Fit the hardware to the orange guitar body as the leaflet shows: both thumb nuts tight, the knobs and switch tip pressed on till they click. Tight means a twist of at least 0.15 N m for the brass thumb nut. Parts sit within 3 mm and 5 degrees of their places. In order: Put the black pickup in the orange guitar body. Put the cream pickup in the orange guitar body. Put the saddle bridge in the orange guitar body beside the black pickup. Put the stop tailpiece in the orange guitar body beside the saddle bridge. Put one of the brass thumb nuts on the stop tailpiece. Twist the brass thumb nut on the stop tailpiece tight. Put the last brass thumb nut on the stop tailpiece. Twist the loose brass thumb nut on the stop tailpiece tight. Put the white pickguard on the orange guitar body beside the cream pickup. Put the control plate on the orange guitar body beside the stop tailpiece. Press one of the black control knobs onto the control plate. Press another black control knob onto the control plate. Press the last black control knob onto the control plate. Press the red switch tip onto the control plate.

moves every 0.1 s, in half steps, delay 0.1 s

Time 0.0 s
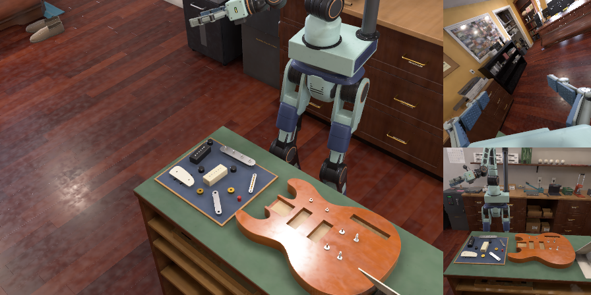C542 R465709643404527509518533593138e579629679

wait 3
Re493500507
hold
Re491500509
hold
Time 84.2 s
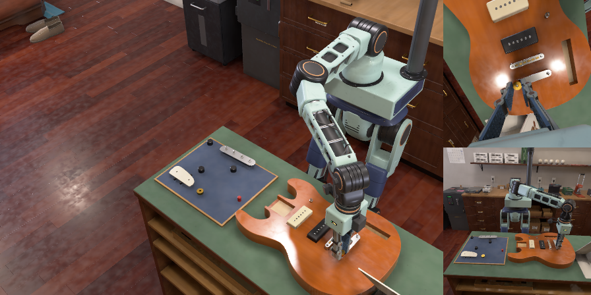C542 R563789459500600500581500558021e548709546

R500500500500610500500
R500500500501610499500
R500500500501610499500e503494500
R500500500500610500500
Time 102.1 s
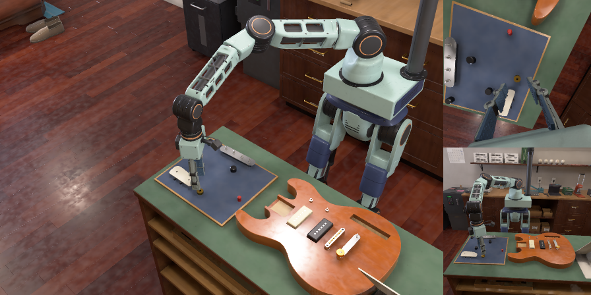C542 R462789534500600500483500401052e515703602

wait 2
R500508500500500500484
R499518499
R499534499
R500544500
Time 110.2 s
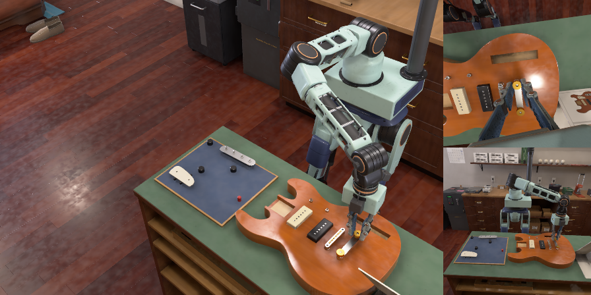C542 R577788474500600500581500442021e543699553

R500500500500520500500
R500500500500542500500
R500500500501568501500e507488498
R500500500501586501500
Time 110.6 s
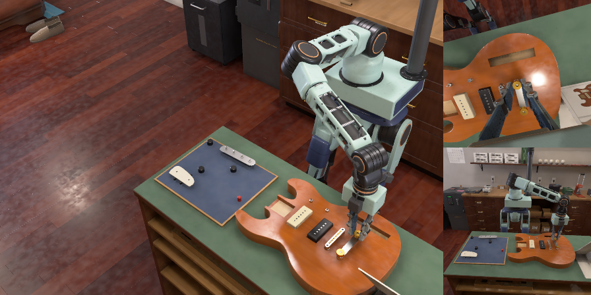C542 R577788474500600500571500429021e543697552

R500500500501594501500e508482500
R500500500501596501500
R500500500501596501500e510484498
R500500500500596503500
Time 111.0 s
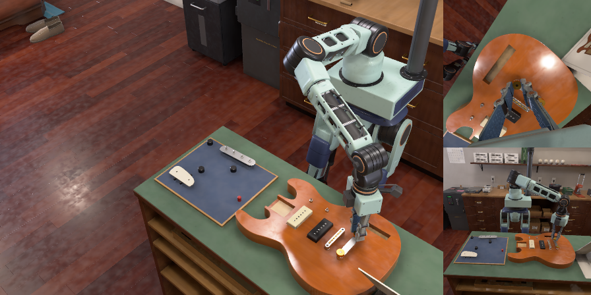C542 R577788474500600500509500400021e545694552

R501500499500596503500e510486498
R501500499501594501500
R501500499500578500500
R500500497500554500500
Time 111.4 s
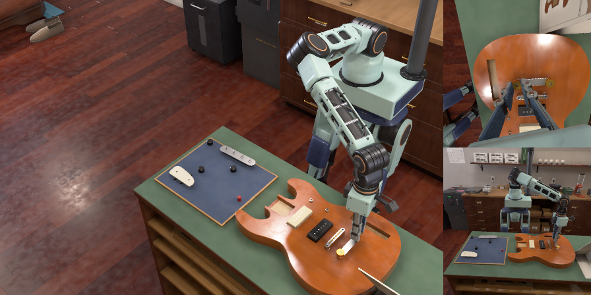C542 R577788474500600501441500419021e548690551

R500500497500528500500
R500500497499510501500
hold
hold
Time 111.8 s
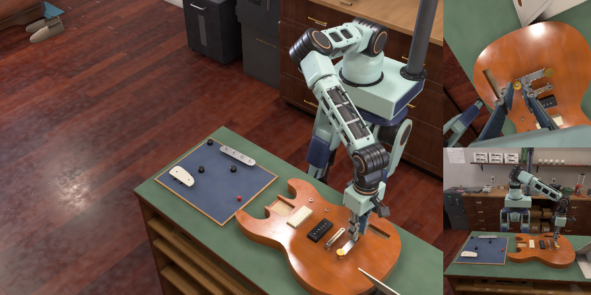C542 R577788474500600501422500438021e549688551

R500500497499476499514
R500500497499448499508e487514505
R499500499499422499500
R499502501500400500500e486524501
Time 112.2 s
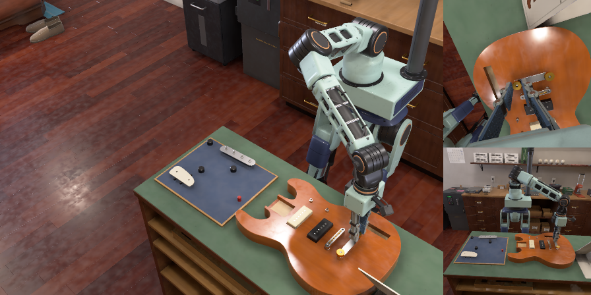C542 R577788474500600500434500424028e548689551

R500500500500390500500
R500500500499392499500e486522504
R500500500499392499500
R499502501500390500500e489524501
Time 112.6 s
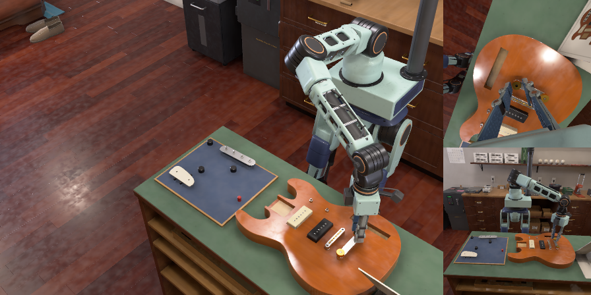C542 R577788474500600500508500400029e545694552

R500500500500390500500
R500500500499390499500e490518502
R500500500499390499500
R500500500500390500500e493518502
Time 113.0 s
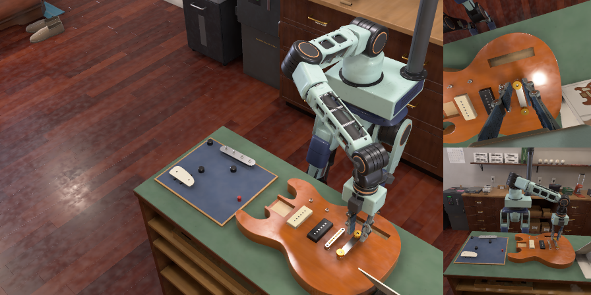C542 R577788474500600500579500439029e543698553

R501500499500392500500
R500500500500392500500e494520500
R500500500500390500500
R500502500500390500500e496518499
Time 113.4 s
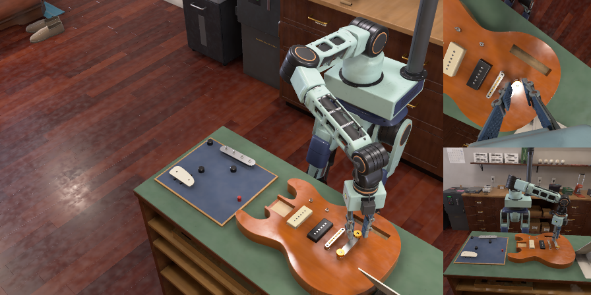C542 R577788474500600500598500518029e542702553

R500500500500390500500
R500500500500390500500e496514502
R500500500499388499500
R500500500499390499500e494512503
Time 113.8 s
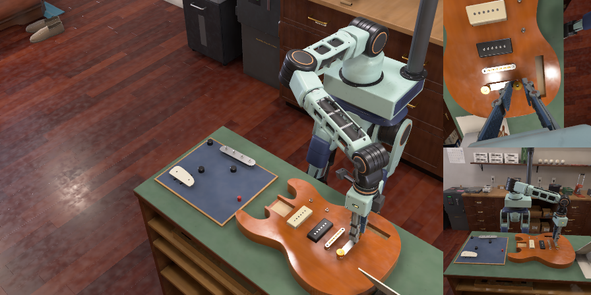C542 R577788474500600500552500585029e541705553

R500500500500390500500
R500500500500390500500e499514499
R501500499500390500500
R500500500499390499500e497512500
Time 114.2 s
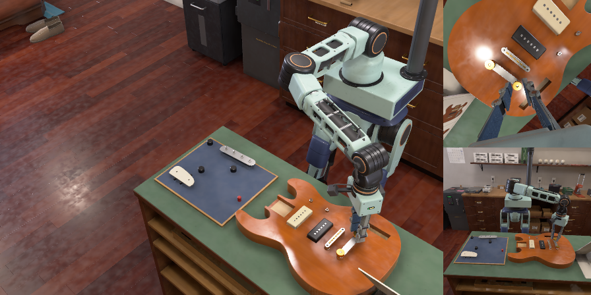C542 R577788474500600500472500596029e540708553

R500500500499390499500
R499502501500390500500e499514499
R500500500500390500500
R501500499499392499500e497506503
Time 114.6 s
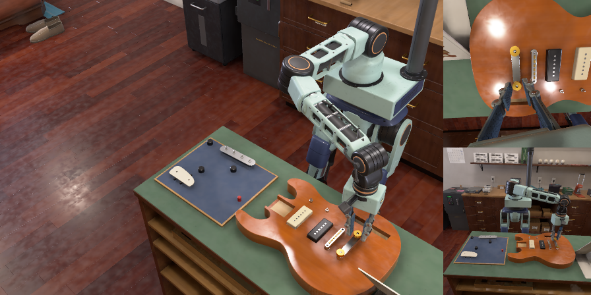C542 R577788474500600501410500544029e540710553

R500500500499412499500
R500500500500442500482e497508503
R500500500500490500500
R500502500500538500500
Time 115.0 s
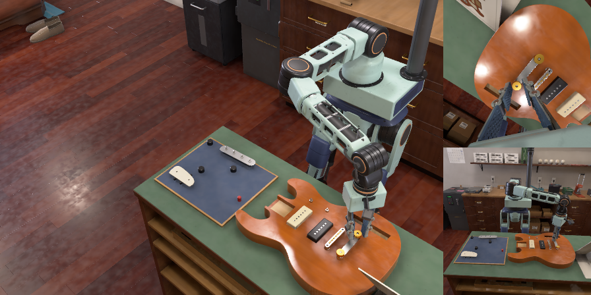C542 R577788474500600500402500480028e539711553

R500500500500576500500e501494499
R500500500501600501500
R500500500501608501500e501492501
R500500500501610501500
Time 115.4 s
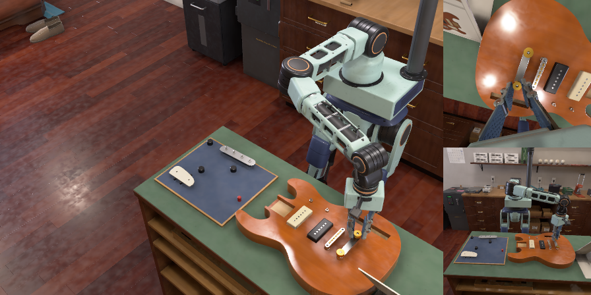C542 R577788474500600500404500529021e540710553

R500500500501612501500e503494497
R500500500501612501500
R500500500501610501500e503490500
R500500500501610501500
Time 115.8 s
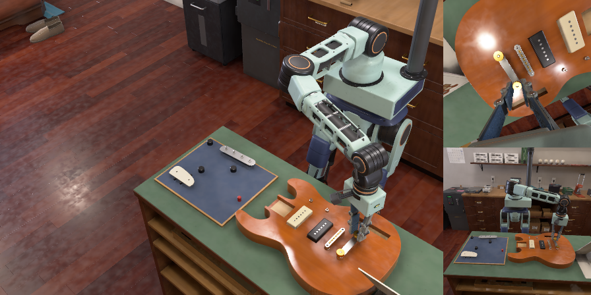C542 R577789474500600500458500591021e540708553

R500500500501610501500e503490500
R501500499501610501500
R501500499501610501500e504490498
R501500499500610500500
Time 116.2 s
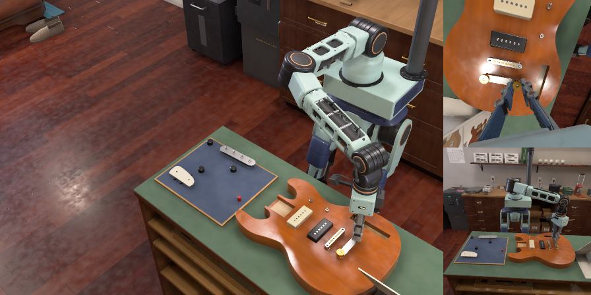C542 R577789474500600500539500592021e541705553

R500500497500610500500e503490500
R500500497500610500500
R500500497500610500500e504488498
R500500497500612500500
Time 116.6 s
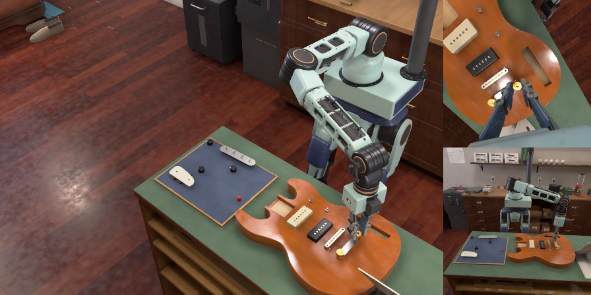C542 R577789474500600500594500533021e541703553

R499500499500610500500e504482501
R499502499501610501500e506486500
R499502499501610501500
R499502499500612503500e508480500
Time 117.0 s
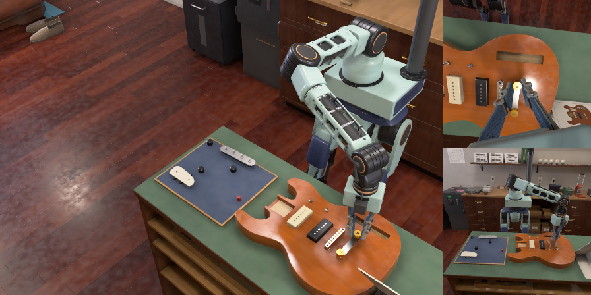C542 R577789474501600500588500452021e543699552

R499502499500608503500
R499502499501610501500e510482498
R499502499501612501500e507484501
R499502499501610501500
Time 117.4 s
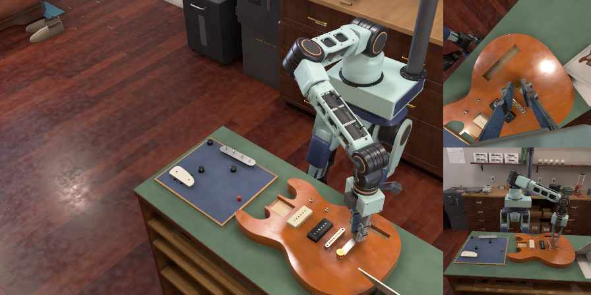C542 R577789474500600500522500402021e545695552

R499502499501610501500e513480498
R499502499500604503500
R497502500500586503500e510484498
R497502500501562501500
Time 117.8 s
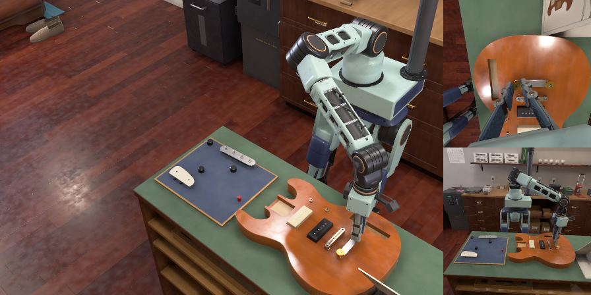C542 R577789474500600500437500422021e548690551

R497500500500534500500
R497500500500512500500
hold
hold
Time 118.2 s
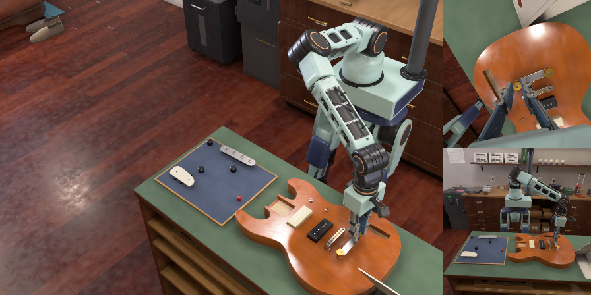C542 R577789474501600500422501438021e548689551

R497500500500476500515
R497500500500448500508e493510502
R499500499500420500500
R503500500500400500500e487522502
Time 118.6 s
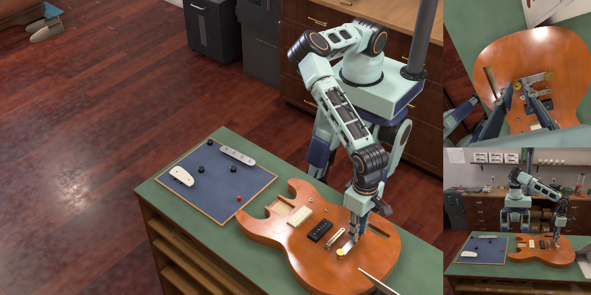C542 R577789474500600500434500425028e547690552

R503500500499392499500
R499502501499390499500e486522504
R500502500500390500500
R500500500500392500500e490522502
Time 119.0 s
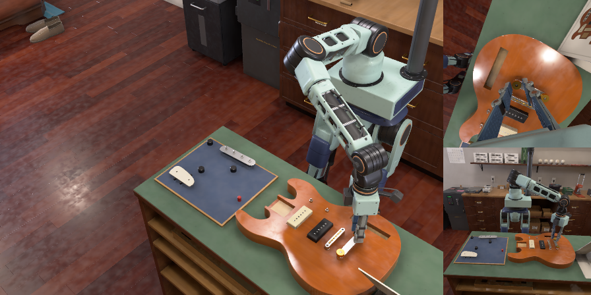C542 R577789474500600500508500400029e545695552

R500500500499390499500
R500500500499390499500e490520502
R501498499500390500500
R500502500500390500500e494518500
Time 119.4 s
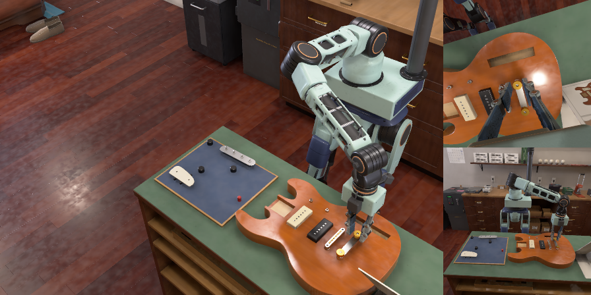C542 R577789474500600500585500447029e543699552

R500500500500388500500
R500500500500390500500e494520500
R503500500499390499500
R500502500499390499500e493518502
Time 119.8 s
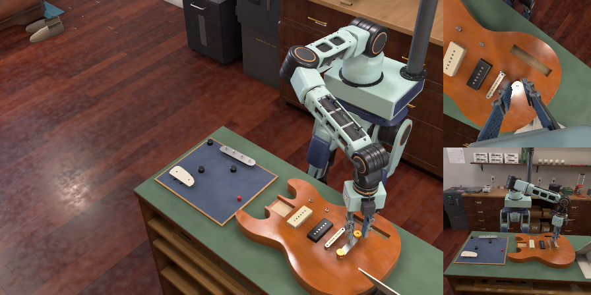C542 R577789474500600500596500528029e541703553

R500500500500390500500
R497500500500390500500e497512500
R500500500500392500500
R500500500499390499500e496512502
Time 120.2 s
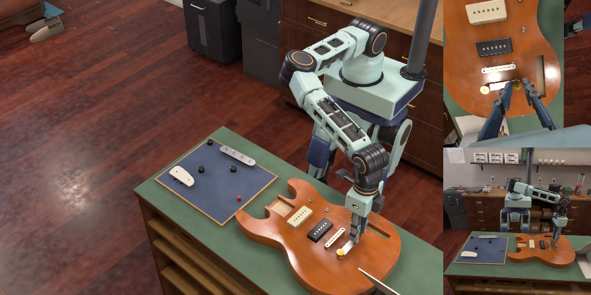C542 R577789474500600500552500585029e541706553

R500500500499390499500e494514503
R500500500500390500500e499516499
R501500499500392500500
R500502500500390500500e497510503
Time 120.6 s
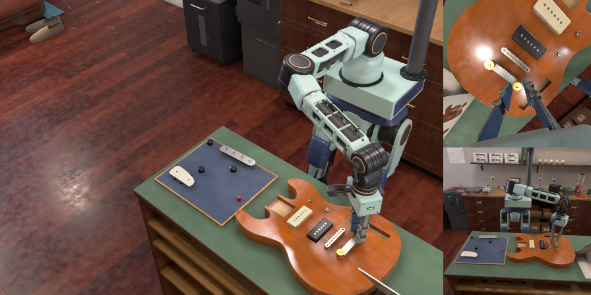C542 R577789474500600501462500593029e540709553

R499500501499388499500
R500500500499390499500e497512500
R501498499499392499500
R500502500499394499500e499508499
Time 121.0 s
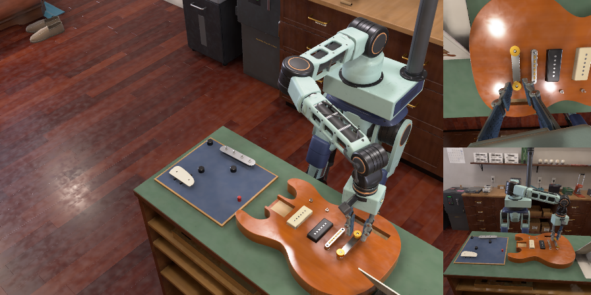C542 R577789474500600500410500543029e540710553

R500500500500412500500
R500500500500440500482
R500500500499490501500e499504501
R500500500500538500500
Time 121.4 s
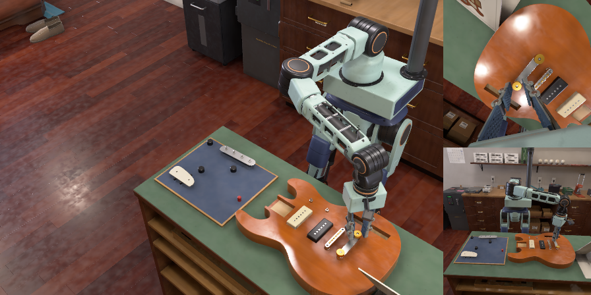C542 R577789474500600501402500480029e540711553

R500500500500576500500e500498500
R500500500500600500500
R500500500500608500500e501492499
R500500500501610501500
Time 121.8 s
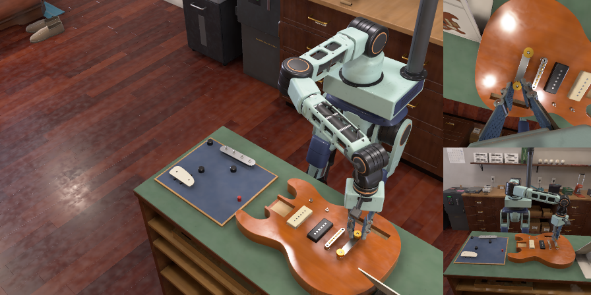C542 R577789474500600500404500530021e539711553

R500500500501612501500e501490501
R500500500501610501500e503496497
R500500500501610501500
R500500500501610501500e504488498
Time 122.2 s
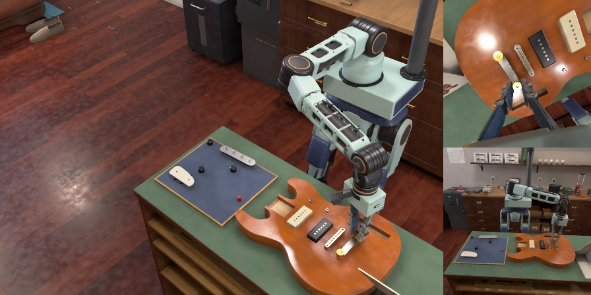C542 R577789474500600500458500591021e540709553

R500500500501610501500
R501500499501610501500e504492498
R501500499501612501500
R501500499500610500500e503488500
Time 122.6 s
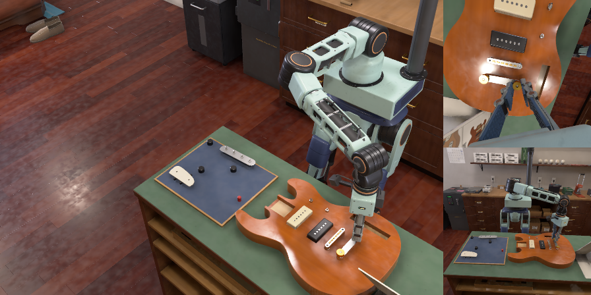C542 R577789474500600500539500592021e540706553

R500500497500610500500
R500500497500610500500e504490498
R500500497500612500500
R500500497500612500500e504484501
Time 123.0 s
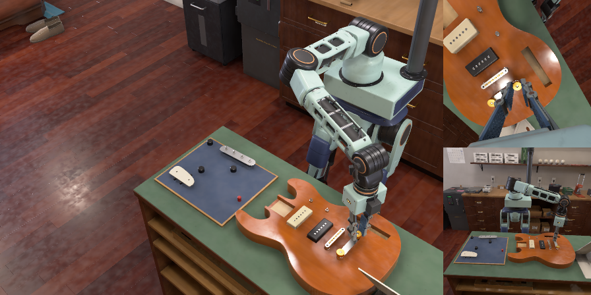C542 R577789474500600501597500523021e542702552

R500500497499610501500e504488498
R499500499499610501500
R499500499500610500500e506482500
R499500499501612501500
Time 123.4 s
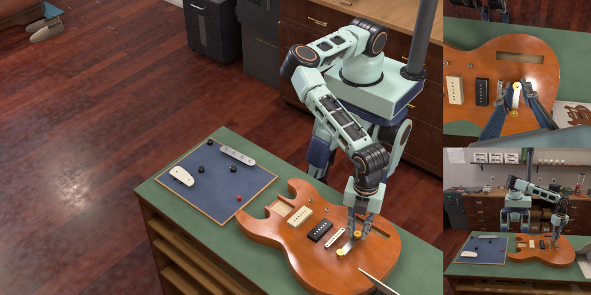C542 R577789474500600500588500452021e542700553

R499500499501610501500e508486497
R499500499500610503500
R499500499499610501500e508480500
R499500499501610501500
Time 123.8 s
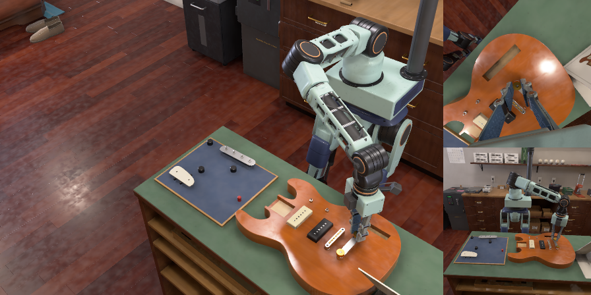C542 R577789474500600500523500403021e544696552

R499500499501610501500e513478498
R499500499500606503500
R497500500499586501500e508482500
R497500500500562500500
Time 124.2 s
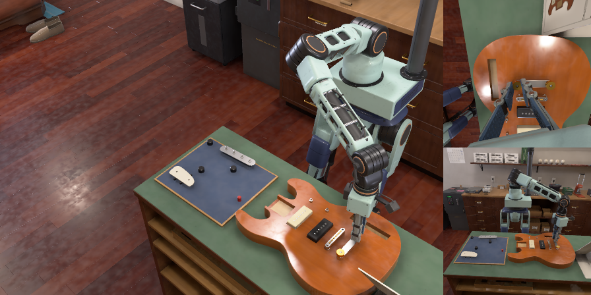C542 R577789474500600500443501417021e547691551

R497500500500534500500
R499500499501512501500
hold
hold
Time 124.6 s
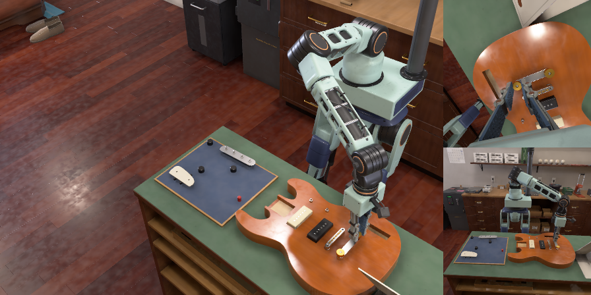C542 R577789474500600500422501438021e548690551

R497500500499476501515
R497500500500448500508e489514503
R497500500499420499500
R500502500499400499500e486522504
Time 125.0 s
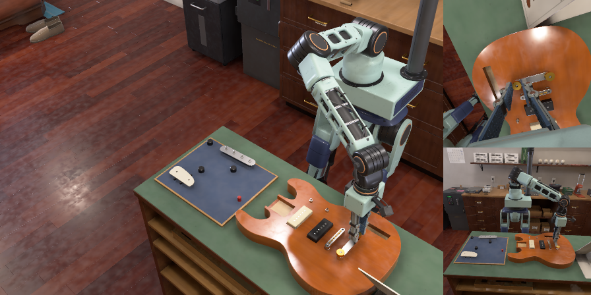C542 R577789474500600500440500420029e546692552

R503500500500390500500
R503500500500390500500e490524499
R500500500499390499500
R499500501499390499500e489518503
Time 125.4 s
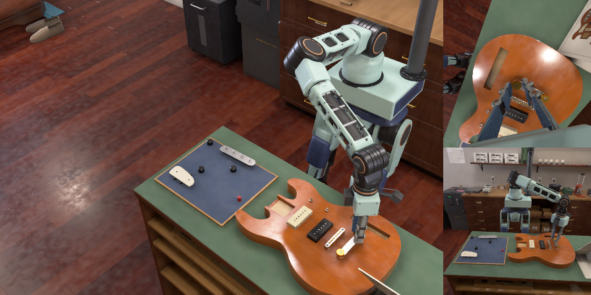C542 R577789474500600500508500400029e545695552

R500500500500390500500e492522500
R500500500500392500500
R501500499500390500500e494518500
R501500501500390500500
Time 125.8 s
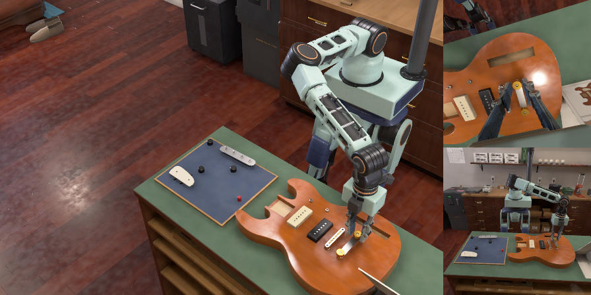C542 R577789474500600500579500439029e543699553

R500500500500390500500e494518500
R500500500500390500500
R499500499500390500500e496514502
R500500500499390499500
